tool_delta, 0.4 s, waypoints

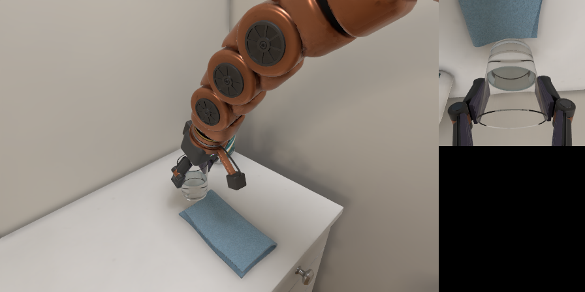R -59 369 476, -30 89 34, -75 0 -66, 60. Camera 1326, 0 54 84, 100 1 0

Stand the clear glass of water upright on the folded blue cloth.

R569497474500502500491
